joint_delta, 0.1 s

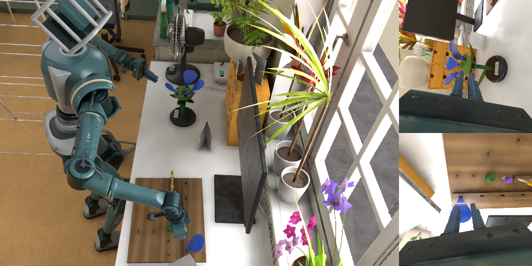R joints 98 119 -112 87 -89 65 159, 188 -682 867, 17 -3 -98, 20 98 1, 24. L joints 26 69 -60 128 -146 3 -69, 401 109 946, 55 -80 -24, -14 20 -97, 11. Torso joints 404. Base. Camera -127 -1315 2111, 35 61 -71, 89 -44 6

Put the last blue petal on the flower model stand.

R505482456469498456564500 L500499500499500499500500 B500500500
